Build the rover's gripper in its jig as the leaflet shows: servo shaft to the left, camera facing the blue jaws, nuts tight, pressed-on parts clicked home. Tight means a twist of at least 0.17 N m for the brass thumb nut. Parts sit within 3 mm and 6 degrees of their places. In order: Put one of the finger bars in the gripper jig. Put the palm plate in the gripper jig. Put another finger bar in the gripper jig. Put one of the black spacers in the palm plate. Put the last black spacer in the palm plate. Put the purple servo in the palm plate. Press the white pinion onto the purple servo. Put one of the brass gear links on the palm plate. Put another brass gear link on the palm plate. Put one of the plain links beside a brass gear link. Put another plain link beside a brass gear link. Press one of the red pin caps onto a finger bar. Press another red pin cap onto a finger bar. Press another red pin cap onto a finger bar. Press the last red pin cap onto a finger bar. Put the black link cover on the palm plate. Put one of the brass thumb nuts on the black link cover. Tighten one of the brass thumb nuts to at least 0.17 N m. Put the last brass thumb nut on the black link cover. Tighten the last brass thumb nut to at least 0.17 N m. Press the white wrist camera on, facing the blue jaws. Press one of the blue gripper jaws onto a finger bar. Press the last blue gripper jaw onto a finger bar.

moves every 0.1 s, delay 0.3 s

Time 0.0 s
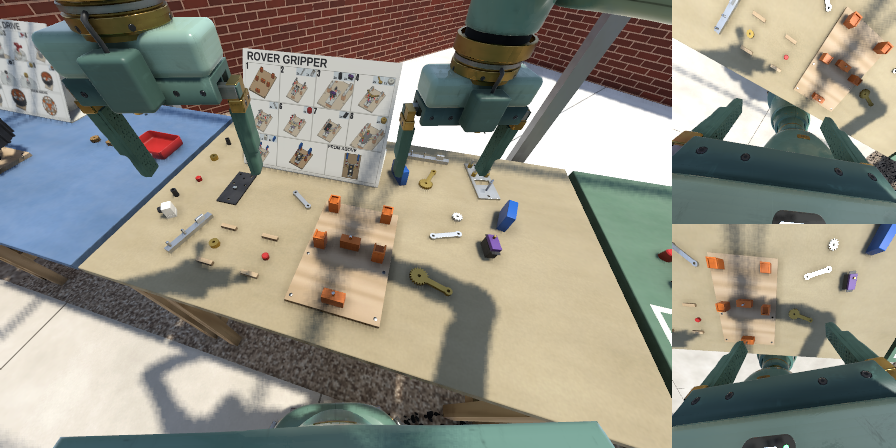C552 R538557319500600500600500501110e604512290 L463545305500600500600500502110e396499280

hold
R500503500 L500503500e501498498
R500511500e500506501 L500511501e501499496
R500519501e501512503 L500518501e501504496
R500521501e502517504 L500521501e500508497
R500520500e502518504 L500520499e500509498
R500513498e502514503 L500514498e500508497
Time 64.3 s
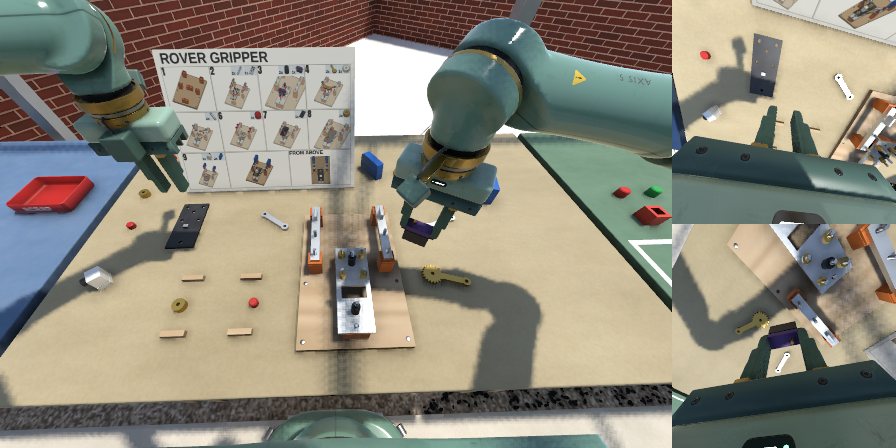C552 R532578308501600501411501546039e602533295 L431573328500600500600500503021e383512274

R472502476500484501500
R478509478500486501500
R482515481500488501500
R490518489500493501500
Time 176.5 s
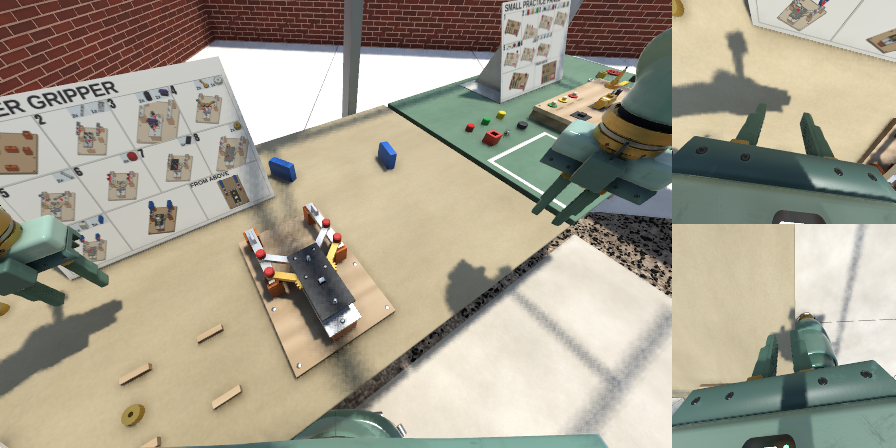C552 R584573311500600500566500425019e632525257 L398592289501600500586499551048e362539226

L446506497500500501496e503506489
L448508497
L453510498
L466512498
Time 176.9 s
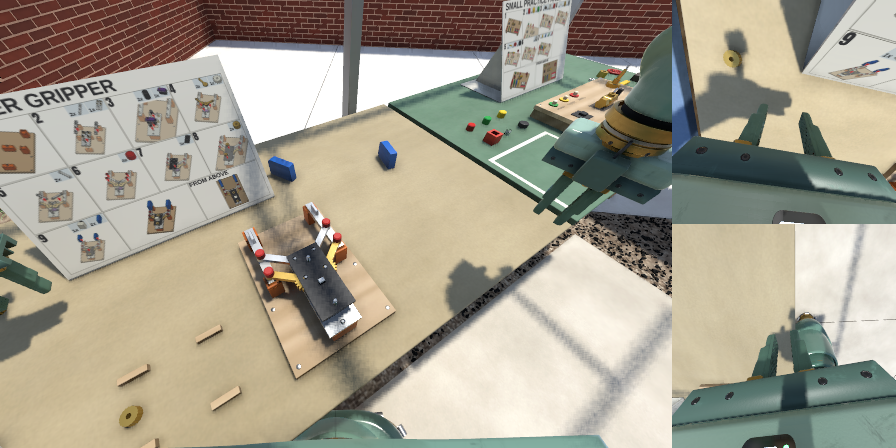C552 R584572311500600500566500425019e633525257 L374594288501600500586499551044e362542216

L480513499
L490508499
hold
hold
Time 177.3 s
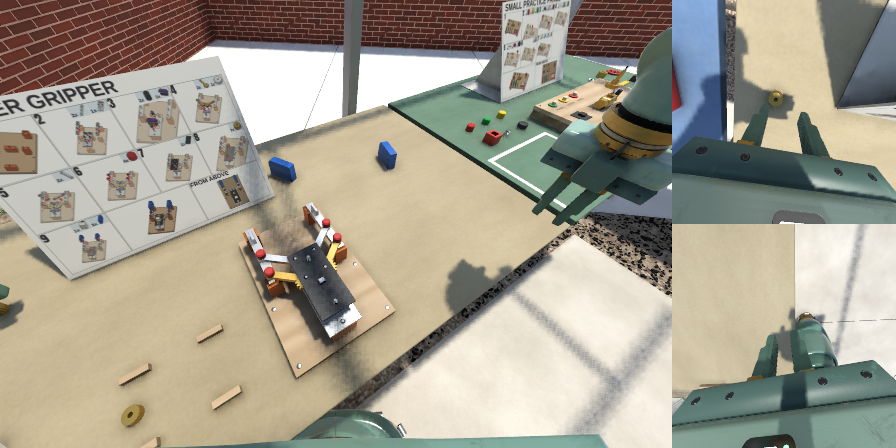C552 R584573311500600500566500425019e633525257 L355598287501600500586499551040e363543216

hold
hold
L499508500500500501500
L498515500
L498514500
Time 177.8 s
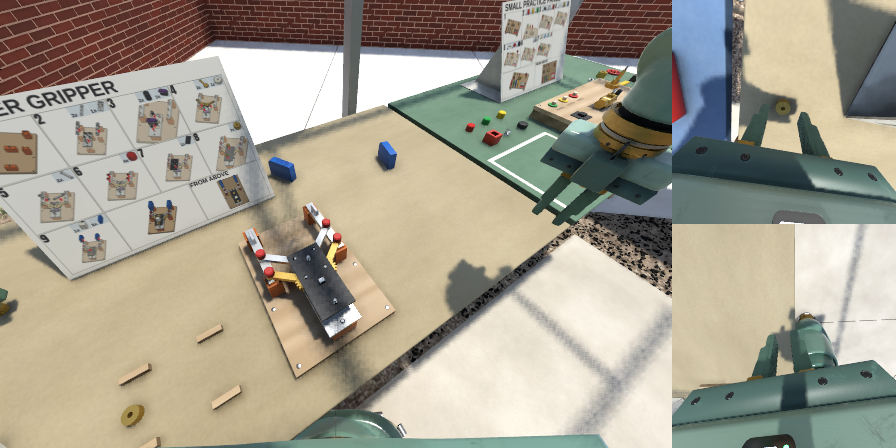C552 R584573311500600500566500425019e632525257 L353600287501600500586500551040e362543216

L499511499
L500506499
hold
hold
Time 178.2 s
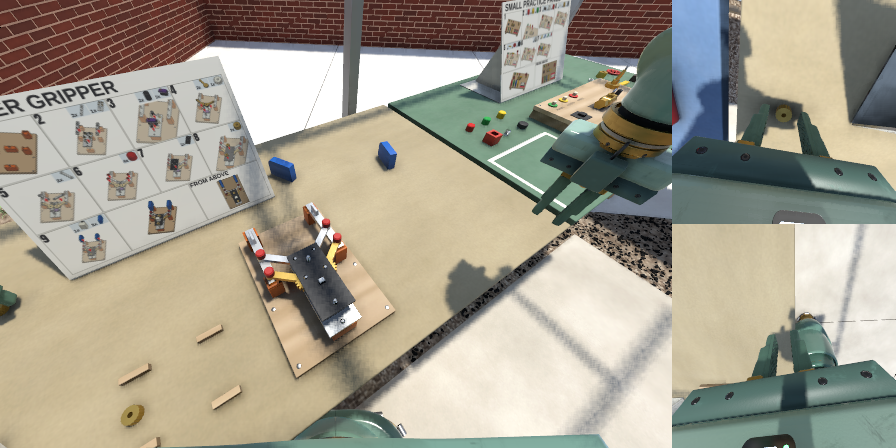C552 R584573311500600500566500425019e633525257 L352605287500600500586500551040e362543216

L500499500501500500469
hold
hold
hold
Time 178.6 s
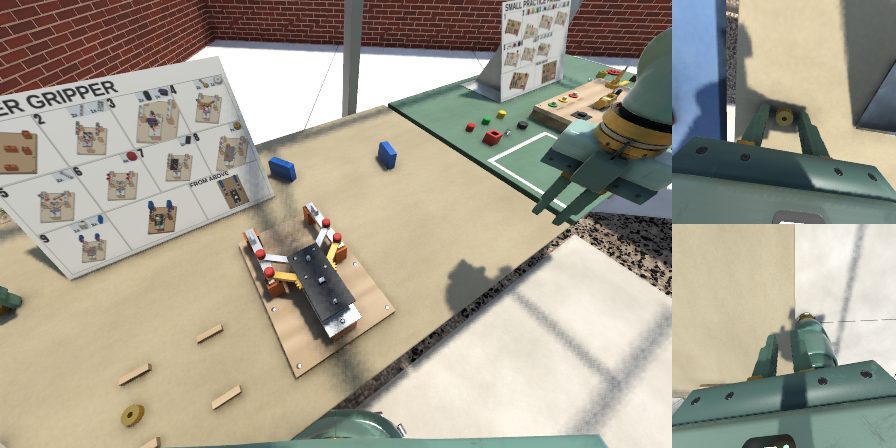C552 R584573311500600500566500425019e632525257 L352607287500600500586500551040e362543216

L500498500
L500491499
L500484499
L500483499e501503499
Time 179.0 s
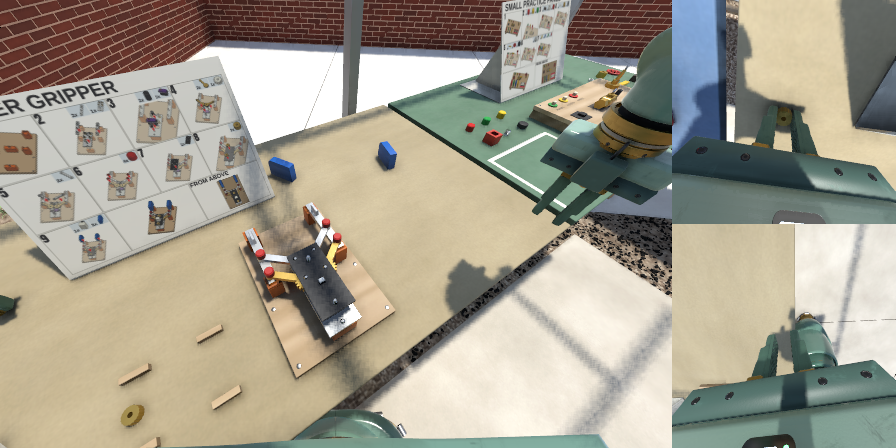C552 R584573311500600500566500425019e632525257 L352607287500600501586500551020e362543216

L500486499
L500492499
hold
L500499500
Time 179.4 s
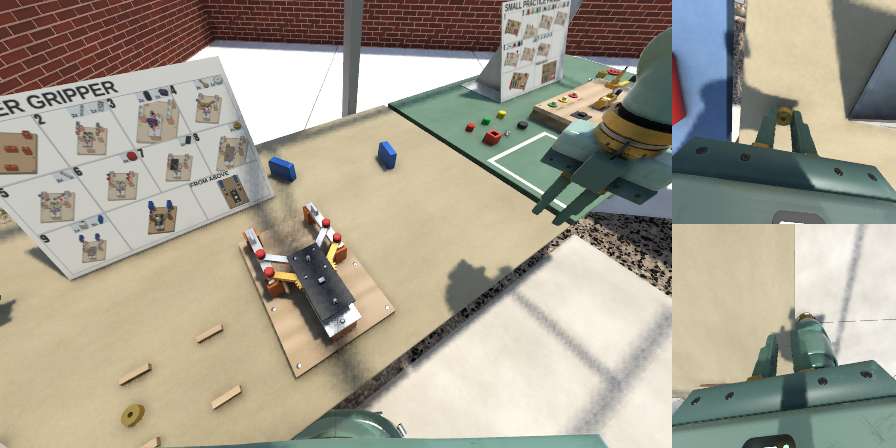C552 R584573311500600500566500425019e632525257 L352601287500600501586500551020e363544215

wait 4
L501499501
hold
hold
L500500499
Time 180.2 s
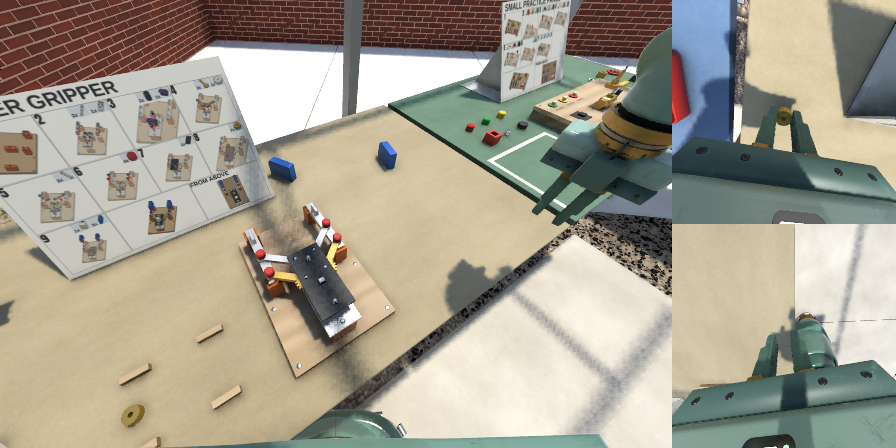C552 R584573311500600500566500425019e632525257 L352600287500600501586500551020e363544215

hold
L507496500500498500500
L520490502500496500500
L533487503499495500500
L544488504499494500500
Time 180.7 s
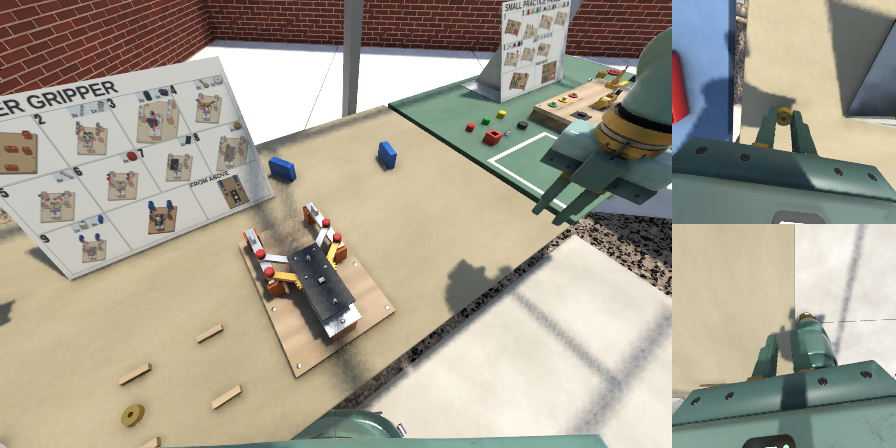C552 R584573311500600500566500425019e632525257 L352600287500600501586500551020e363544215

L549491506500492499500
L551492507500492499500e499497513
L552492506500492499500
L554491506500492499500
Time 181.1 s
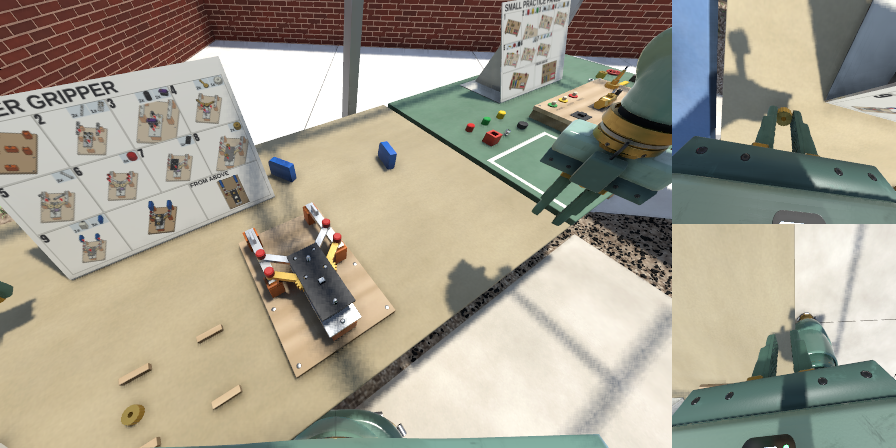C552 R584573311500600500566500425019e632525257 L365595289499600500582501558020e362542216

L554491506500492499500
L553493506500492499500
L552494506500492499500
L553493506500492499500
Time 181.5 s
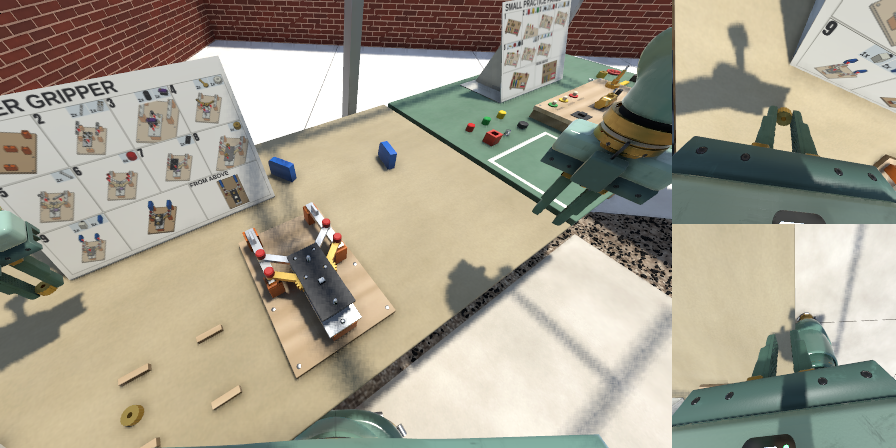C552 R584573311500600500566500425019e632525257 L388591291499600500574501567020e362539224

L554492506500492499500e509486547
L554493506500492499500e513482549
L553493506500492499500
L553493505500492499500
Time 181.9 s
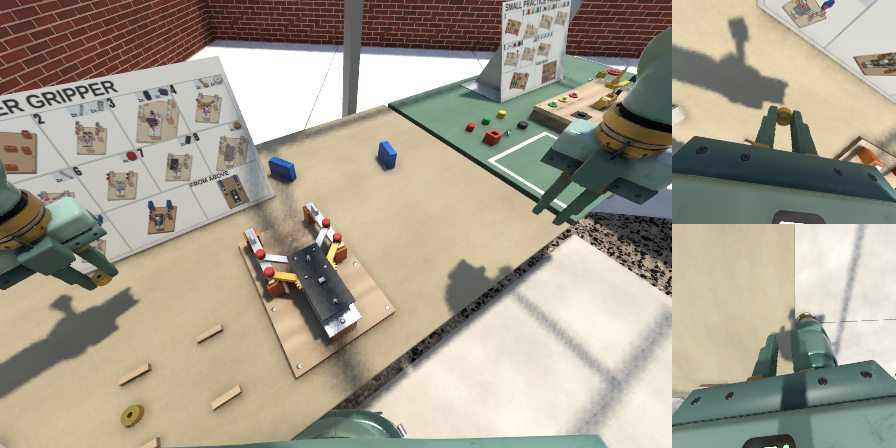C552 R584573311500600500566500425019e633525257 L411589294499600500565500576020e363535240

L554492505500492499500
L554493506500492499500
L553493506500492499500e540472544
L552493505500492499500e547452534
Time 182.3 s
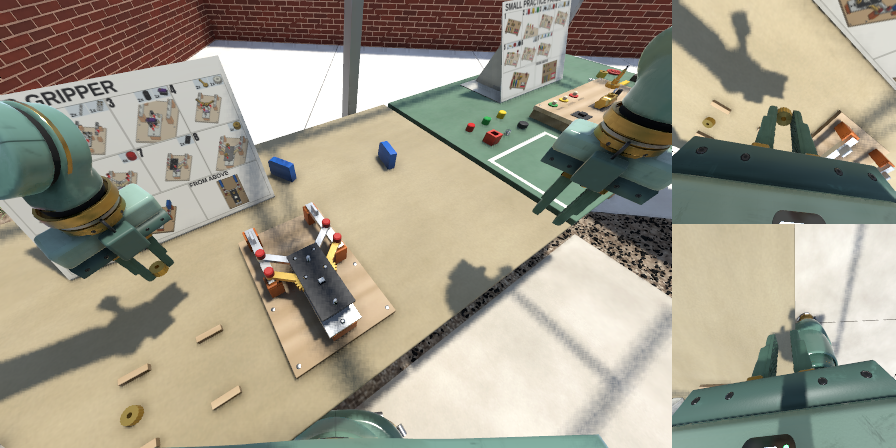C552 R584572311500600500566500425019e632525257 L434586296499600500555501583020e371527262

L551492504501492499500e558438524
L551492505501491499500e562440515
L551492507501491499500e566450510
L548494508501493499500e561465506
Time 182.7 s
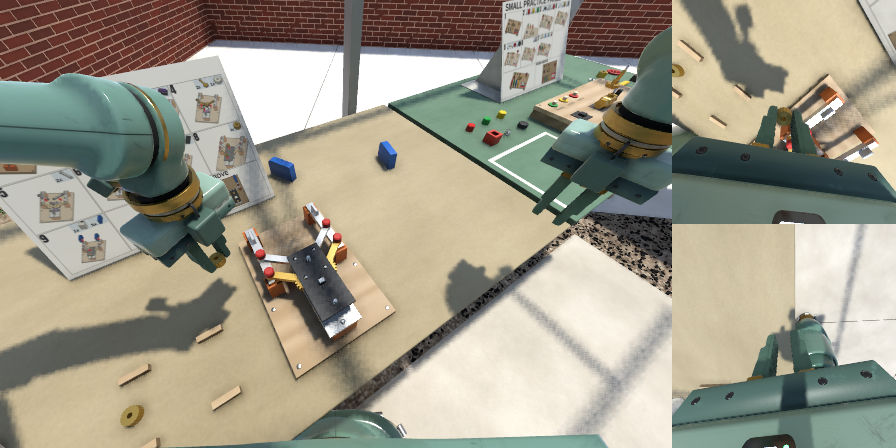C552 R584572311500600500566500425019e633525257 L457583298499600499545501589020e389513281

L543496507501494499500e554476503
L537499505500494499500e545484501
L525504503500495499500e533491501
L511512501e518499503
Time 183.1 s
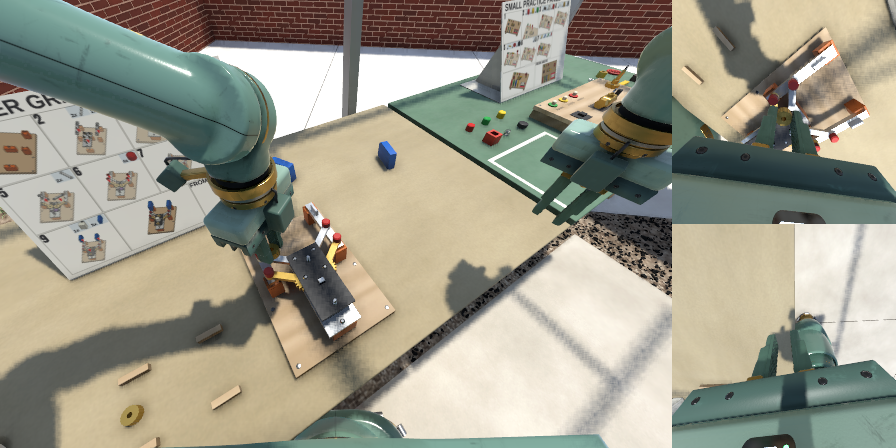C552 R584573311500600500566500425019e632525257 L478581300499600500534501594020e416492286

L502512500
L500506500
hold
hold
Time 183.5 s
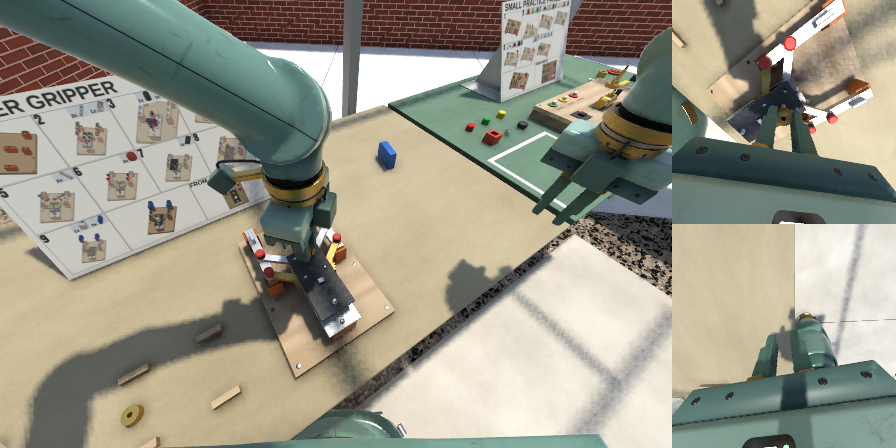C552 R584573311500600500566500425019e632525257 L489583302499600500528501596020e431488287

hold
L500500500
L499501499
L499503499
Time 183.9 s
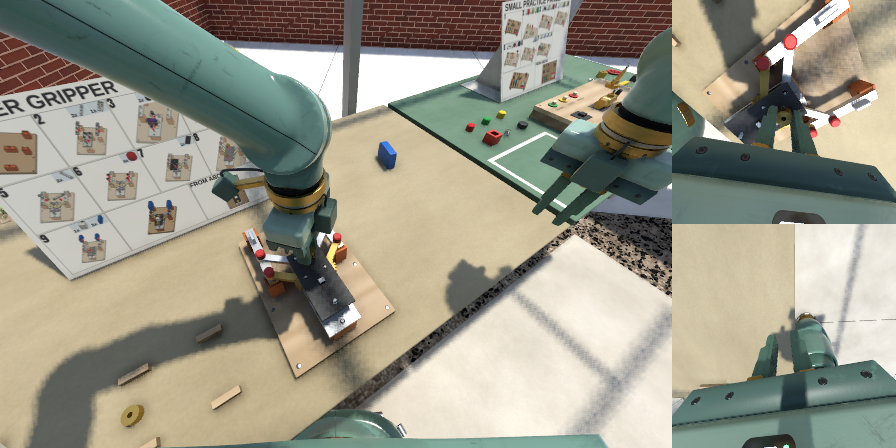C552 R584573311500600500566500425019e632525257 L489585302500600500528500596020e431489288

L499505499
L499507500
L499507500501501500500
L500504500
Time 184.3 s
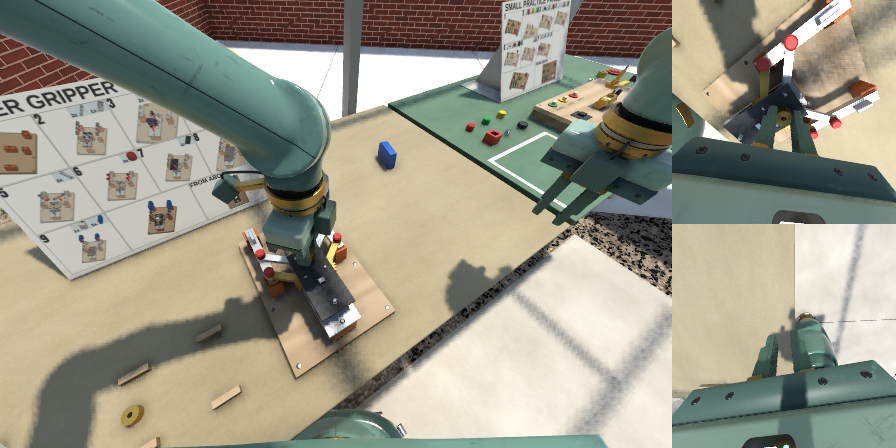C552 R584573311500600500566500425019e632525257 L489586301500600500528500596020e432489288

L500501500
hold
hold
L500501500500513500500
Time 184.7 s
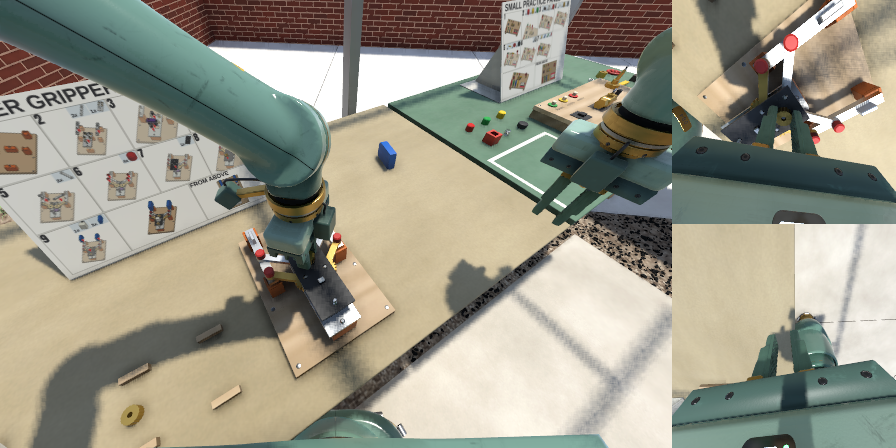C552 R584573311500600500566500425019e632525257 L489588302500600500528500596020e432490289

L500501500500529500500
L500501500500542499500
L500501500500550500500
L500501500500555500500
L500501500500555500500
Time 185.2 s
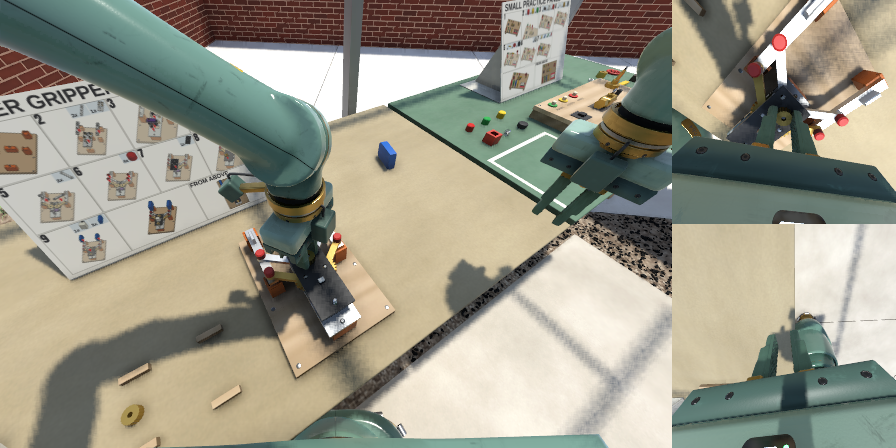C552 R584573311500600500566500425019e632525257 L489588302500600500547500588020e430492290

L501501500500555500500
L501501499499555500500
L500501499500555500500
L500500499500555500500
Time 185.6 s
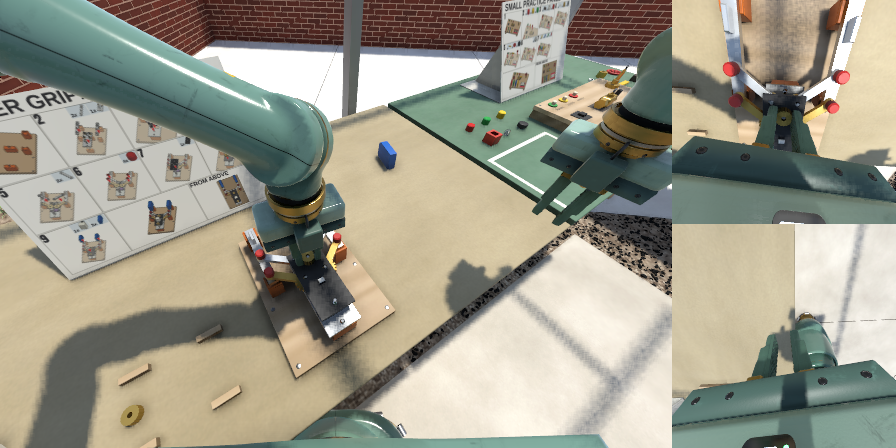C552 R584573311500600500566500425019e632525257 L489588302500600501596500528020e424502295

L500500499500556500500
L500500499500556500500
L500500499500555500500
L500500499500554500500
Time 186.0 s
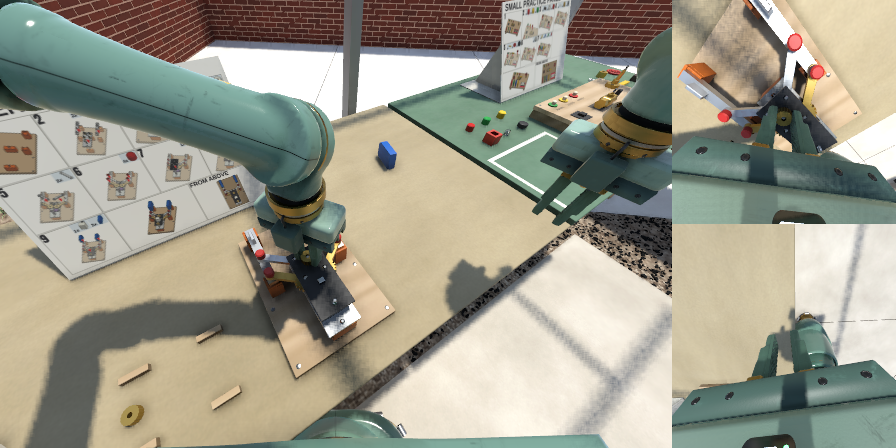C552 R584573311500600500566500425019e632525257 L489588302500600500586500449020e420511298

L500500499500554500500
L500500499500555500500
L499500499500555500500
L499500500500554500500e499525503
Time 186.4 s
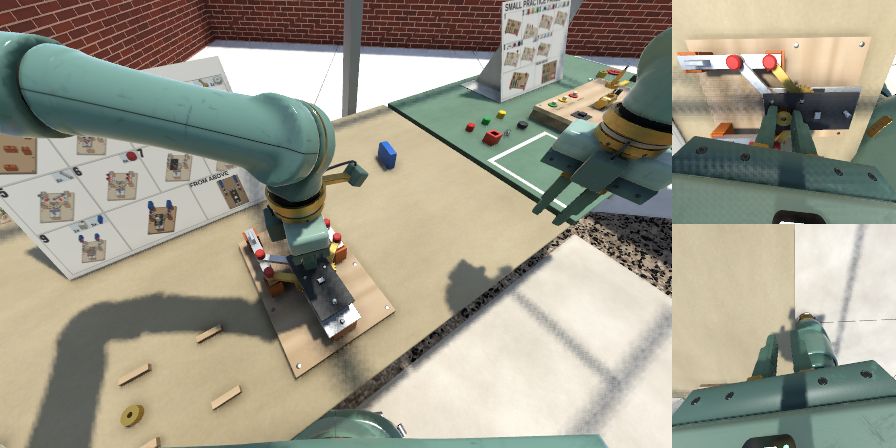C552 R584573311500600500566500425019e632525257 L489588301500600500520500402020e418520300

L499500500500554500500
L499500500500554500500
L499501500500555500500
L499501501500554500500
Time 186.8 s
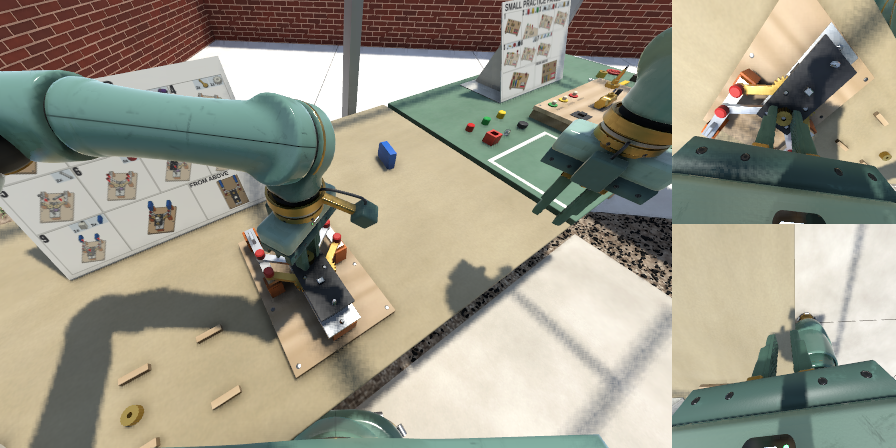C552 R584572311500600500566500425019e632525257 L489588301500600500440500420020e417530301

L499500501500554500500
L499500501501554500500e503524499
L499500501501555500500
L499500501500555500500
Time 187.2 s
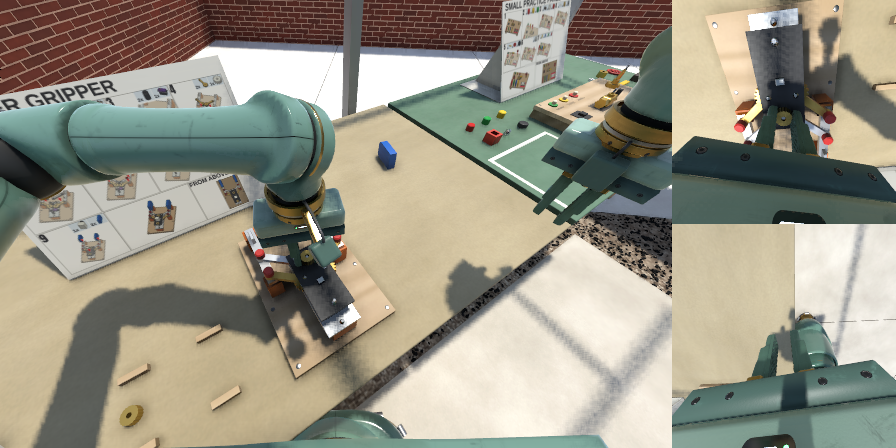C552 R584572311500600500566500425019e632525257 L489588301500600499401500490020e417538302

L500500501500554500500
L500500501500554499500
L500500501500554499500
L500500501500554500500e503509499
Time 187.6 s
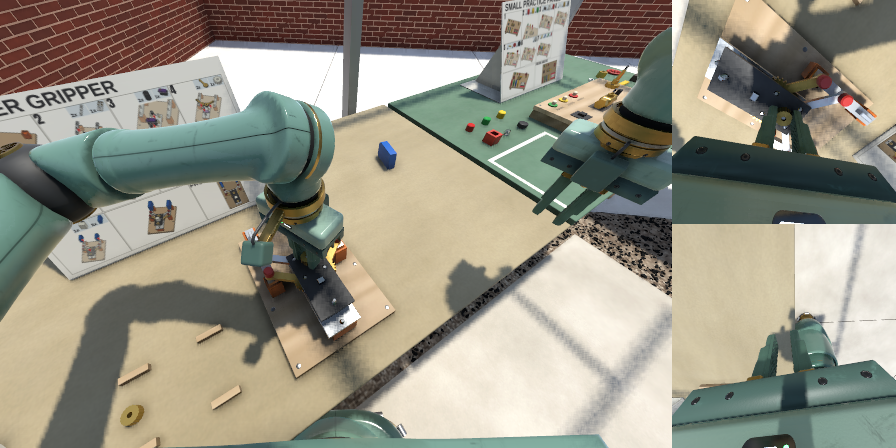C552 R584572311500600500566500425019e632525257 L489588301499600500426500567020e418548301

L500500501500554500500
L500500501500553500500
L500500501500546500500
L500500501500535499515
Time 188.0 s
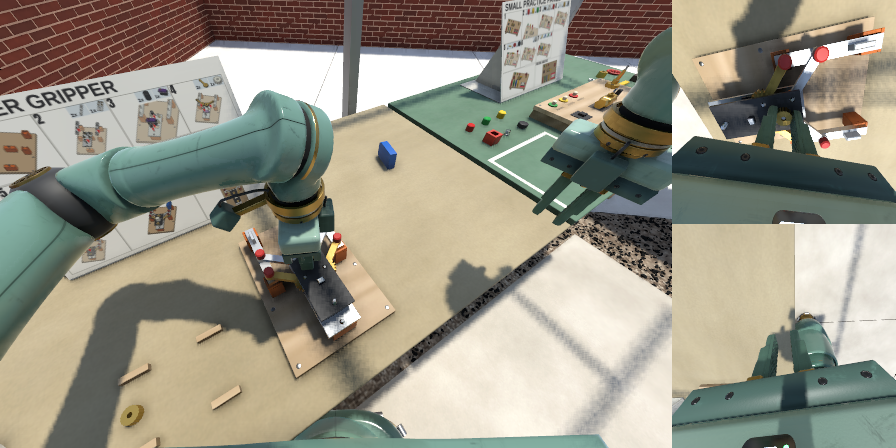C552 R584572311500600500566500425019e632525257 L489588301500600500498500600020e420554301

L500500500500519499510
L501500499500506500500
hold
L500500499500497500500
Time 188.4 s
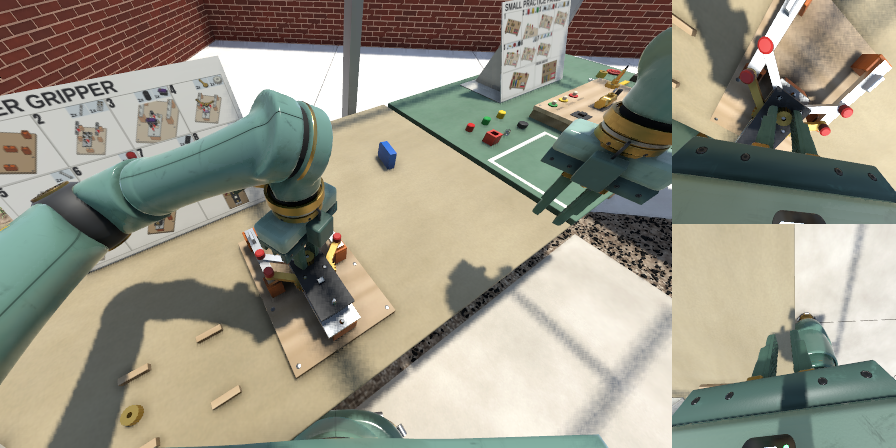C552 R584572311500600500566500425019e632525257 L489588302500600500562500579031e421560300

L499499499500485500500
L500498499500471500500
L501499499500457500500
L500499499500448500500
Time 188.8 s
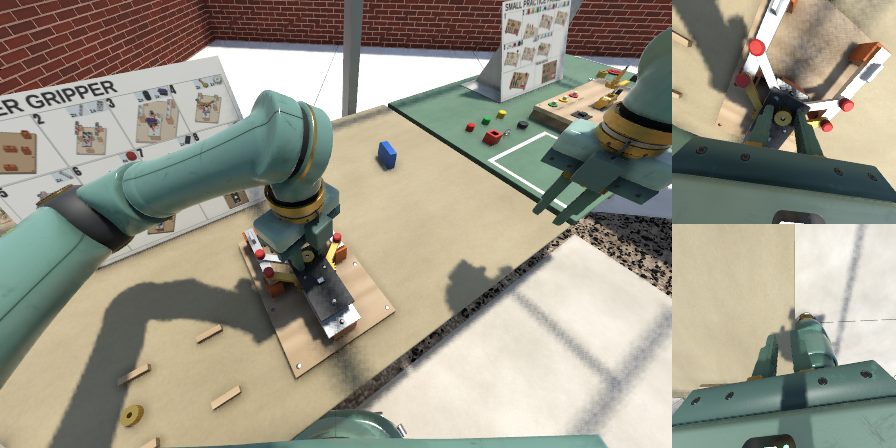C552 R584572311500600500566500425019e632525257 L489588301500600500563500578030e421559300

L500499500500443500500e494480502
L500499500500443499500
L500500499500443499500
L500499499500443500500
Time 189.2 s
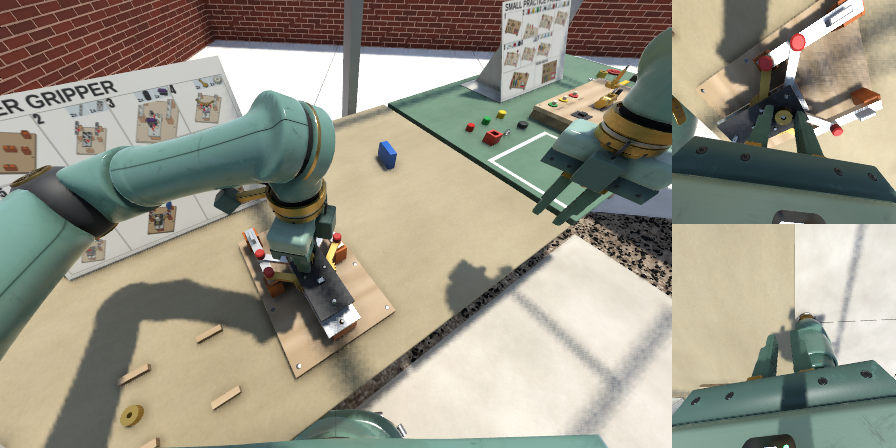C552 R584573311500600500566500425019e632525257 L489588301499600500510500599030e419552301

L500499499500442500500e497478501
L500499499500442500500
L500499499500443500500
L499499500500443500500
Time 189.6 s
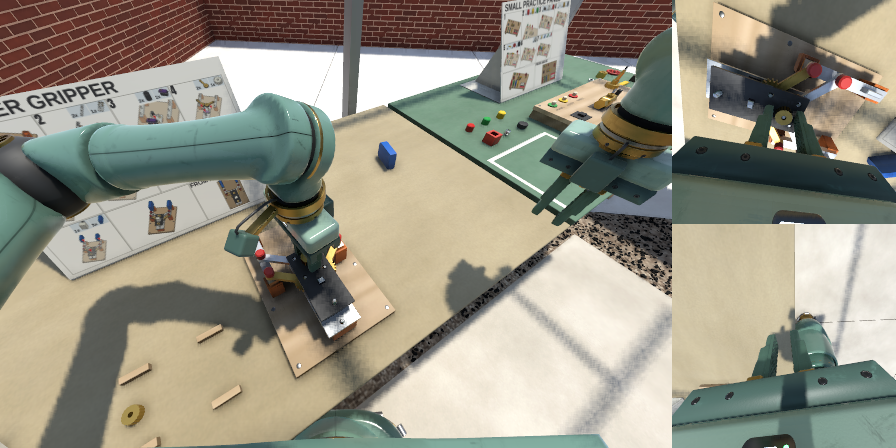C552 R584573311500600500566500425019e632525257 L489588301500600500431500572030e418543302

L500499500500443500500e499480499
L500499500500443500500
L500499500500443500500
L500499499500443500500
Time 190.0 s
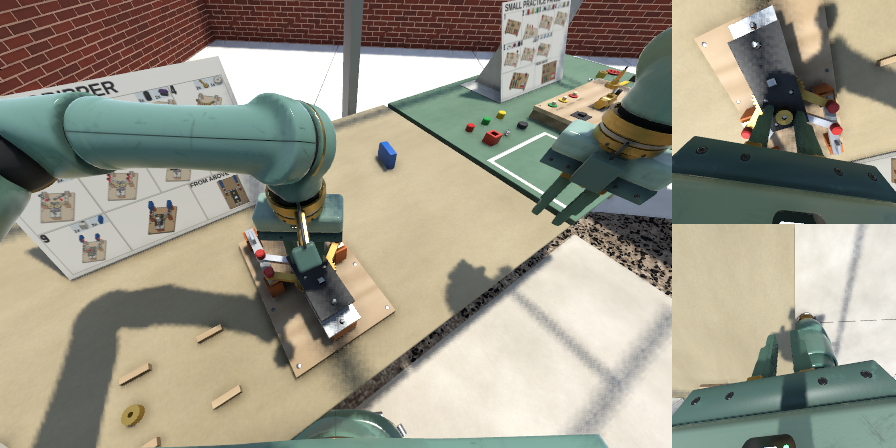C552 R584573311500600500566500425019e632525257 L489588302500600500400500492030e417533301

L500499499500443500500
L500499500500443500500
L500499500500443500500
L500499499500442500500
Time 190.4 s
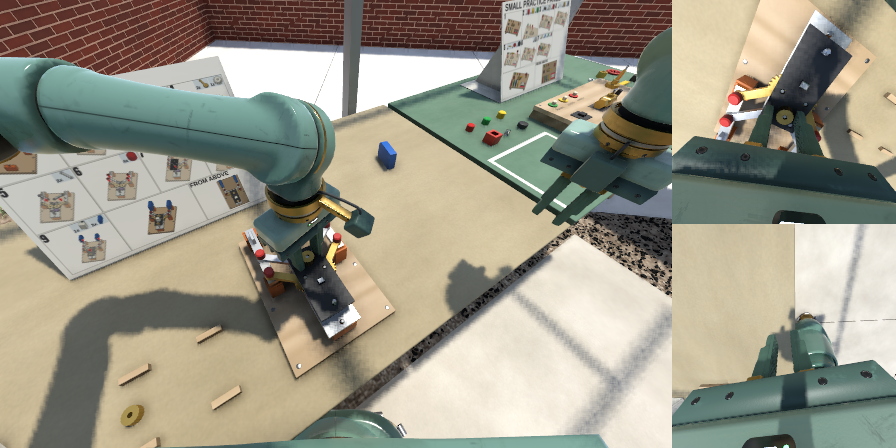C552 R584573311500600500566500425019e632525257 L489588302500600500442500419030e417524301

L500499499500443500500
L499499499500443500500e505480494
L500499499500443500500
L500500499500443500500
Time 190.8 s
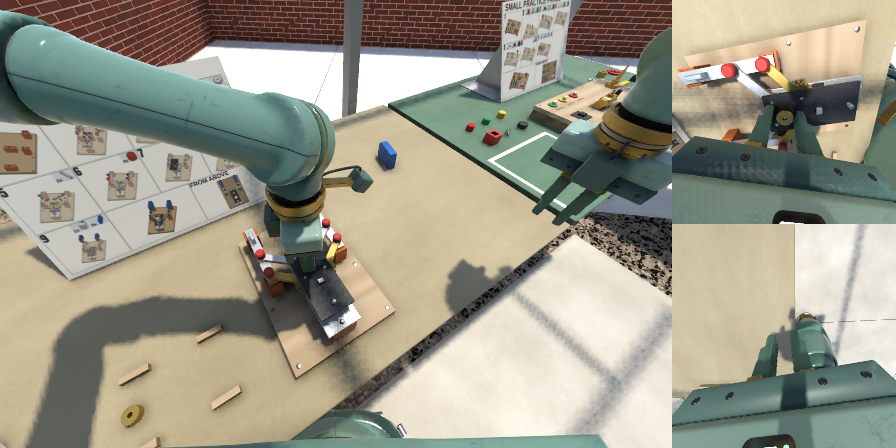C552 R584573311500600500566500425019e632525257 L489588302500600500525500403030e420513298

L500499500500443499500
L500499499500442499500
L500499500500442500500
L500499500500443500500
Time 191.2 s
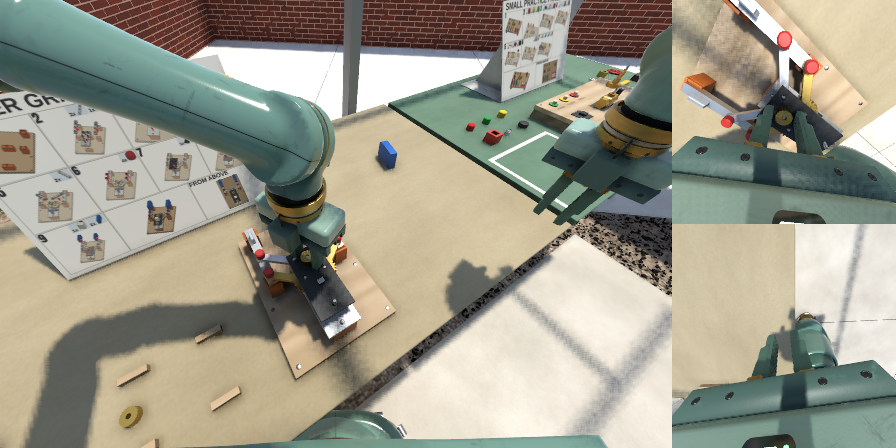C552 R584572311500600500566500425019e632525257 L489588301500600500590500456030e423503295

L500499500500443500500
L499499499500443500500
L499499499500443500500
L500500499500444500500
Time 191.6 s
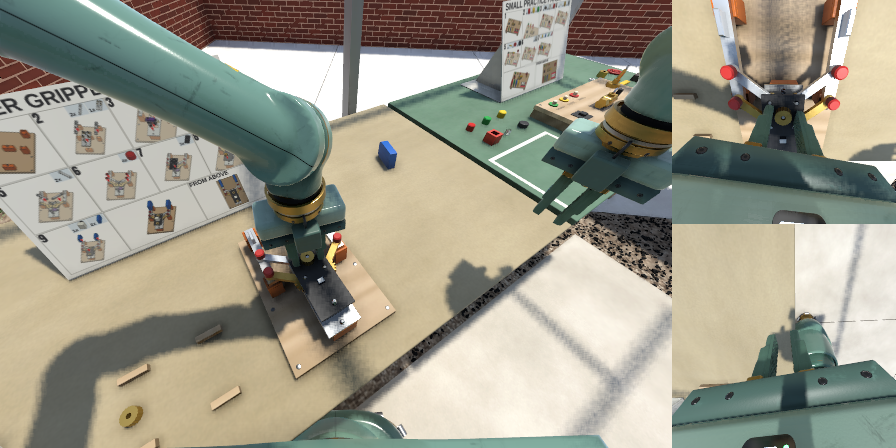C552 R584572311500600500566500425019e632525257 L489588301500600500591500541030e429493290

L500500499500453500500e524481484
L500499500500464500480e528481481
L500499500500480500500
hold
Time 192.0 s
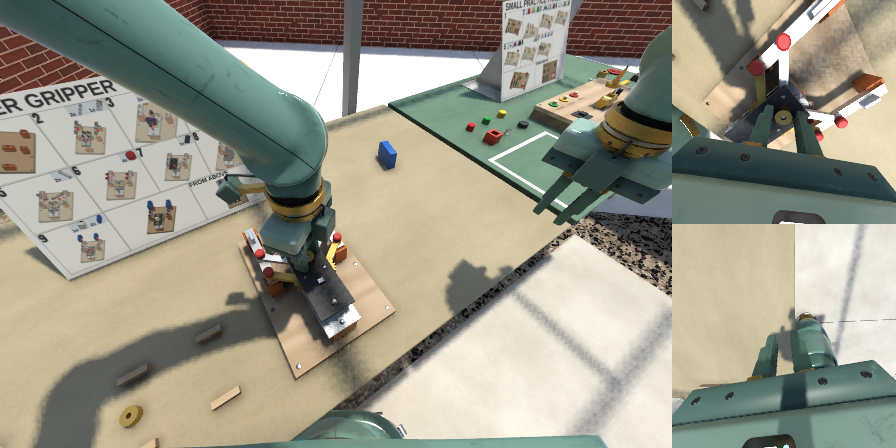C552 R584572311500600500566500425019e632525257 L489588301500600500527500596030e438484284

hold
hold
hold
L500499500500515500500
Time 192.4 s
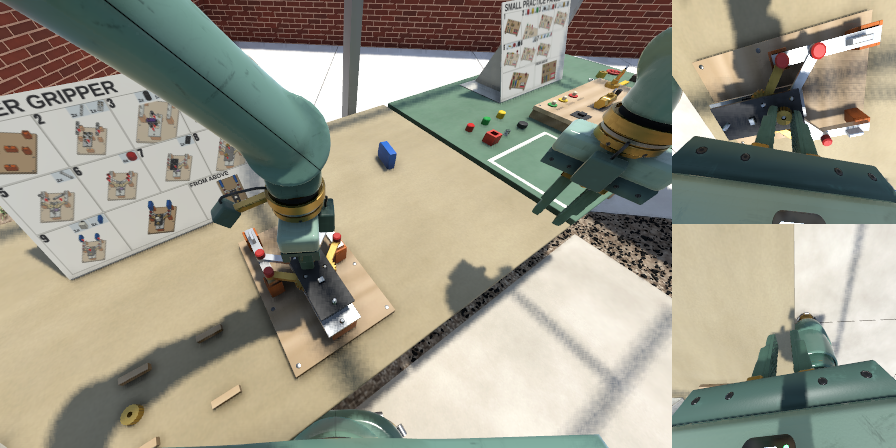C552 R584573311500600500566500425019e632525257 L489588301500600500493500600020e446479279

L500500500500530500500
L500500500500543500500e482511512
L500500499500552500500
L500500499500557499500
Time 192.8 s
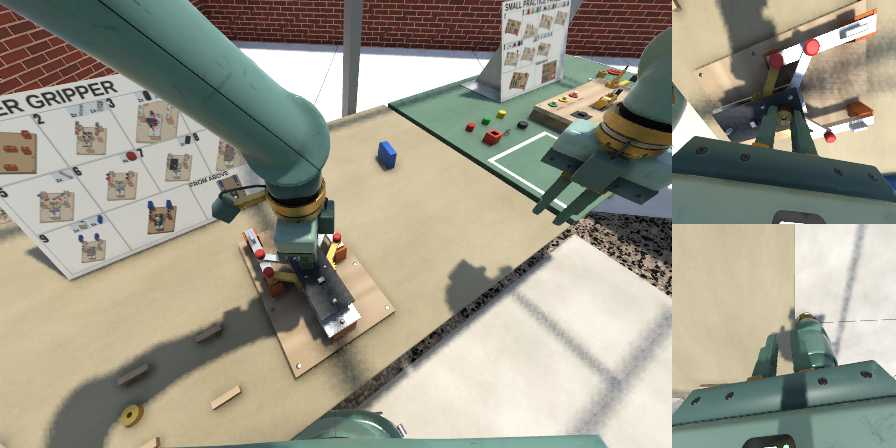C552 R584573311500600500566500425019e632525257 L489588301500600500509500600020e445480280

L500500499500556499500e469529521
L500500499500556500500
L500500500500556500500
L500500500500556500500
